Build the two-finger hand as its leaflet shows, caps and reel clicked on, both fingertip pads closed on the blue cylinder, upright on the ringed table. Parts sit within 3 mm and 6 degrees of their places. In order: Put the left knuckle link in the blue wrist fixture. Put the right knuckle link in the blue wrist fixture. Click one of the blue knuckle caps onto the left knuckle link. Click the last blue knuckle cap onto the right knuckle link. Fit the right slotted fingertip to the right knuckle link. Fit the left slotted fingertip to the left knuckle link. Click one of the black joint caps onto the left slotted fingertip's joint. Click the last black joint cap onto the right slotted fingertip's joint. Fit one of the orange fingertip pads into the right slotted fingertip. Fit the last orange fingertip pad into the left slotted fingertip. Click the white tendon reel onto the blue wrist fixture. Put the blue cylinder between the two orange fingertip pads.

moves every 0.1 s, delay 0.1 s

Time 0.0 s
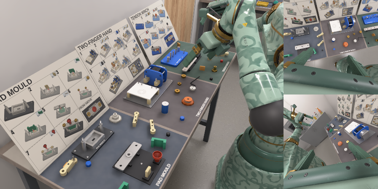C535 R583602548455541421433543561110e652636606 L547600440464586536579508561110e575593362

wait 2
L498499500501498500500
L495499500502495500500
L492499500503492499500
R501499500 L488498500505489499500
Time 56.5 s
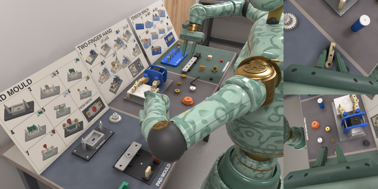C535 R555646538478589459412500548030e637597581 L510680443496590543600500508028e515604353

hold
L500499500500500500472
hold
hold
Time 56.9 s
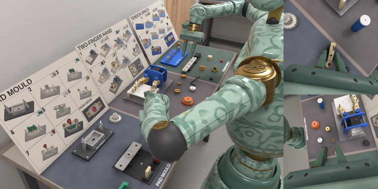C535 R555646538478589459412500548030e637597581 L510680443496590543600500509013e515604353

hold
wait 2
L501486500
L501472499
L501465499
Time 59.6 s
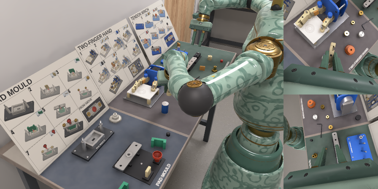C535 R575646578478589459412500548030e656597620 L531657483496590543600500509013e537597387

B500486500
hold
hold
hold
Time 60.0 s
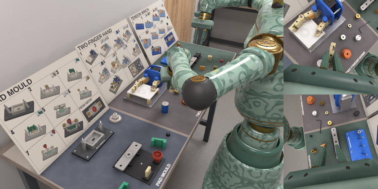C535 R576645579478589460412500548030e658597623 L531657484497590544600500509013e539597390

hold
R506505488500498500500 L498499501500495500500
R511509472499495501500 L496499502500489500500
R515513462499493501500 L494499503500485500500
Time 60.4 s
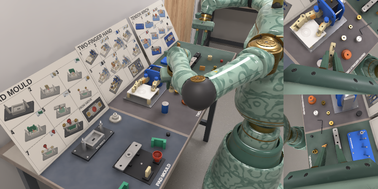C535 R578648574479588458411500545030e658598623 L531657485493590543599499517013e538597390

R517516457499492501500 L493498504500483501500
R518518454498491501500 L493498504500482501500
R519517453498491501500 L493499503500482500500
R519517455498492501500 L493499503500482500500
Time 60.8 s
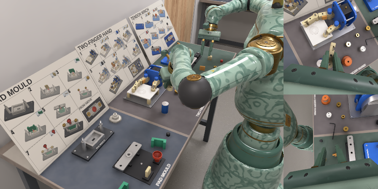C535 R587657551484587454405499531030e653603622 L527657486481590539589500546013e536598394

R517517459498493501500 L492498503500481501500
R513520470499494500500 L493498504500481501500
R508523482 L493498503500482500500
R504522492499499500500 L493499503500482500500e491497514
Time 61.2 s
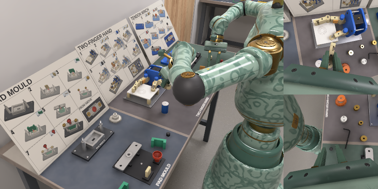C535 R592666540488587452403500525030e647610620 L523656488470590532573500569013e532598399

R502518497e499506499 L493499503500481500500
R500511500e499501499 L493498503500481500500
R500505500e500501499 L493498502500482500500
L494499502500482501500
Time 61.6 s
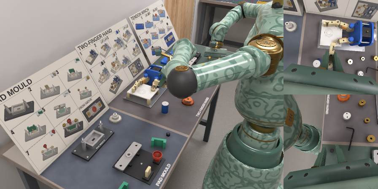C535 R592671540488586451403500525030e647612620 L520656489463590523553500585013e528597406

L494499503500482501500
L493498503500481500500
L493498502500481500500
L494498502500482500500
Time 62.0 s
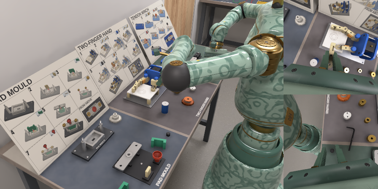C535 R592671540487586451403500525030e647612620 L517656490458590512527500596013e525597414

L495498502500482500500
L495498502500482500500
L494499502500482500500e495488519
R500500500 L494499502500482500500e496482522
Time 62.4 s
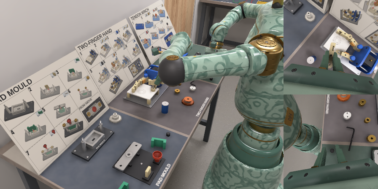C535 R592671540487586451403500525030e647612620 L514655491457590498496500600013e523595422

L495498502499482501500e496486519
L496498502500482500500e498492519
L495499502500481500500e498491518
L495498502500482500500e499492518
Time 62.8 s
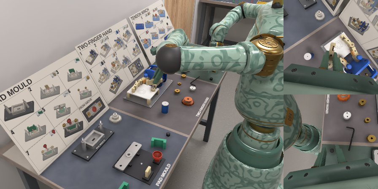C535 R592671540487586451403500525030e647612620 L512655492459590485468500595013e522590430

L495498502500482500500
L496498502500482500500
L496499502500482500500
L496499502500482500500
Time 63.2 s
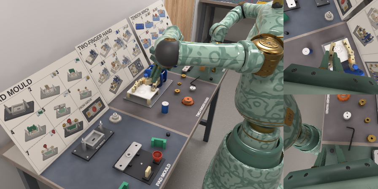C535 R592671540487586451403500525030e647612620 L510654493464590475443501582013e522589437

L498500501500482500500
L499500501500482500500
L499501501500483500500
L497507502500488500500e500500509
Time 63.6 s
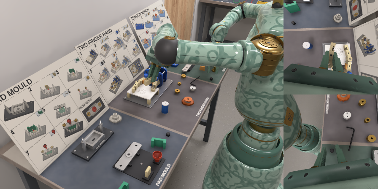C535 R592671540487586451403500525030e647612620 L509655493472590467425501566013e522591442

L495513503500493501500e500503509
L497515502e500508506
L499515501e500509502
L500511500
